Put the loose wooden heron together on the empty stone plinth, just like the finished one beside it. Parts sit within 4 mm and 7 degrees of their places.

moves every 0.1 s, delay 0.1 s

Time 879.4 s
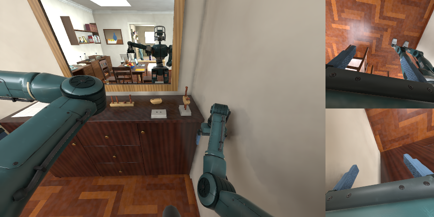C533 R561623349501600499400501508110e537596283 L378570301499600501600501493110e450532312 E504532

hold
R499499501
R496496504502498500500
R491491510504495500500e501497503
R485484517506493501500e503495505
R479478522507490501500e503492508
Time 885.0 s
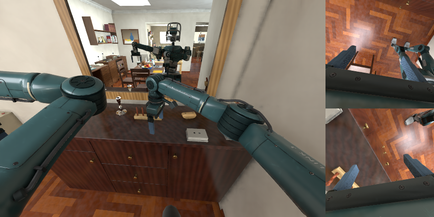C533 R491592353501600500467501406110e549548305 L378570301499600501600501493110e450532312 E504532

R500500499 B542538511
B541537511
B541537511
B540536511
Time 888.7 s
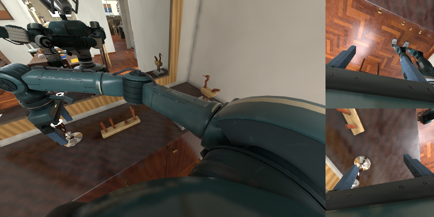C542 R405588314500600501542501409110e480544320 L360566198499600500576501565110e404528256 E459542

R516499528500497500460
R521501540500496500460
R524503546500495500460
R526507549500495500460
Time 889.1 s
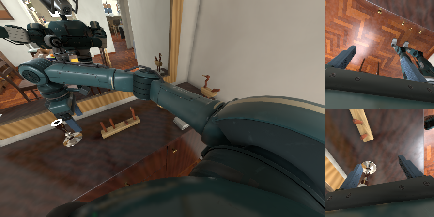C542 R412588327500600501546501411083e486545326 L360566198499600500576501565110e404528256 E459542

R526511548500495500460
R521517540500496500460
R515521529500497500467e513506508
R508514516
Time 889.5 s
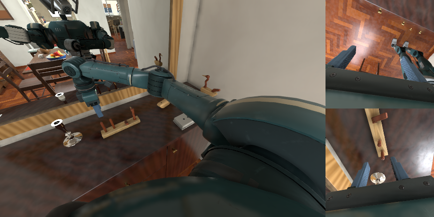C542 R423594346500600500552500415047e496548334 L360566198499600500576501565110e404528256 E459542

hold
hold
hold
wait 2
R500501500
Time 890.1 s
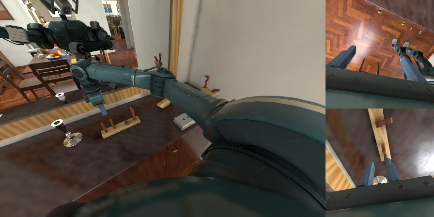C542 R424597349500600501553501415028e498549335 L360567198499600500576501565110e404528256 E459542

hold
R500501500
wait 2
R506509498
R511517496
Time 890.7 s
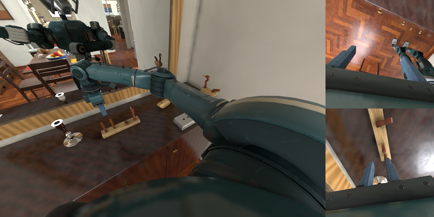C542 R424597349500600501553501415028e498549335 L360567198499600500576501565110e404528256 E459542

R512520497
R509521498
R504525500
R500529500
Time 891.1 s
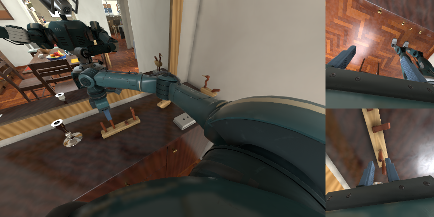C542 R429605348500600501553501415028e503554337 L360567198499600500576501565110e404528256 E459542

R499526501
R500520501
R501511500
hold
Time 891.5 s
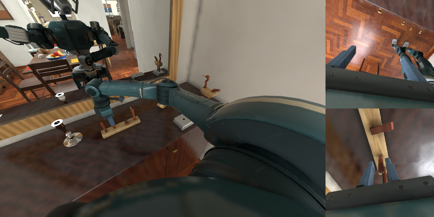C542 R429617348500600501553501415028e503560336 L360567198499600500576501565110e404528256 E459542

hold
hold
R500499500500499500472
hold
hold
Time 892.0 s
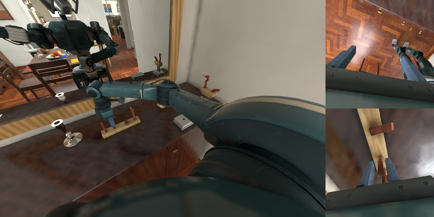C542 R429617348500600501553501415023e504560336 L360567198499600500576501565110e404528256 E459542

hold
hold
hold
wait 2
R499491499
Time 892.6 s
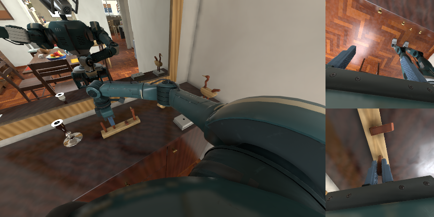C542 R429617348500600501553501415011e504560336 L360567198499600500576501565110e404528256 E459542

R499476498
R504469499e505483507
R513472501
R526478504
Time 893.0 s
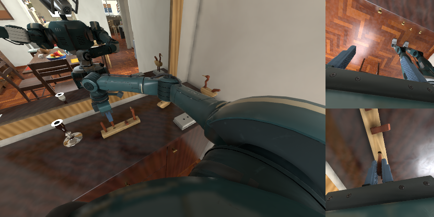C542 R430607347500600501553501416011e505556337 L360566198499600500576501565110e404528256 E459542

R541482507
R550487509
R552492508
R552496507
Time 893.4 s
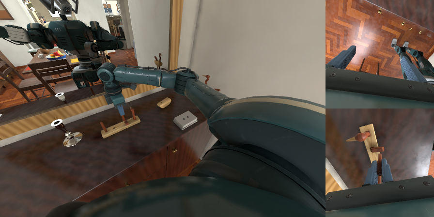C542 R448599350499600501553502415011e521553344 L360566198499600500576501565110e404528256 E459542

R553497506
R553498506
R554499506
R553500507e551492493
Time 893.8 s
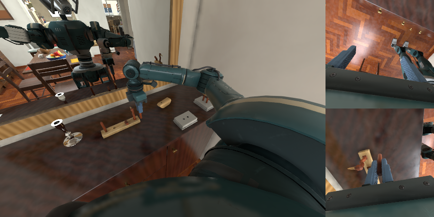C542 R472598353499600501553501415011e544553345 L360566198499600500576500565110e404528256 E459542

R553501508
R552501508
R551502508
R552503509
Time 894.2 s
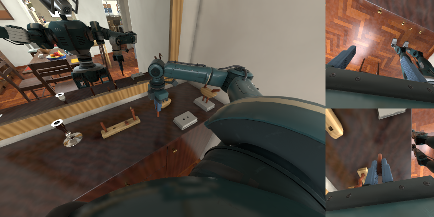C542 R498599356500600501554501416011e571549338 L360567198499600500576500565110e404528256 E459542

R553503510
R553504509
R552506508
R545509506
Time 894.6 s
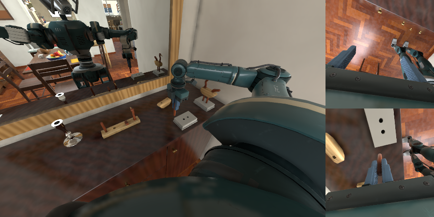C542 R521601360499600501554501416011e589544327 L360567198499600500576501565110e404528256 E459542

R534513504
R520514503
R508514502
R502511500
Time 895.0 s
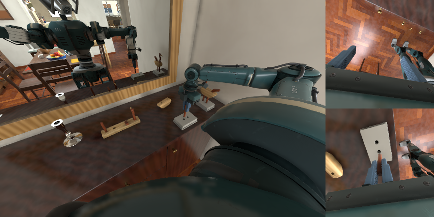C542 R531606361500600501553501415011e595541322 L360567198499600500576501565110e404528256 E459542

R500506500
hold
hold
R500500500
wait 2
R500501501
R500503502
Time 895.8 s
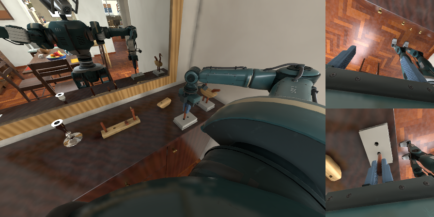C542 R531608361500600501553501416011e595541322 L360567198499600500576501565110e404528256 E459542

R499505502
R499506501
R500506501
R500506500
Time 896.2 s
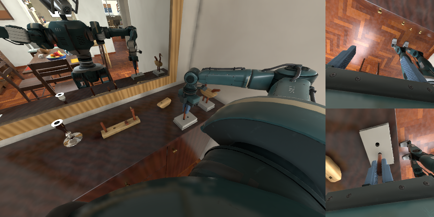C542 R531610362500600501553501416011e594542322 L360567198499600500576501565110e404528256 E459542

R500506500
R500505500
R500505500
R500506500
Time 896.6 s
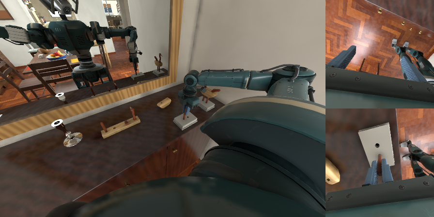C542 R531613362500600501553501415011e594542323 L360567198499600500576501565110e404528256 E459542

R500506501
R500505501
R500505500
R500506500
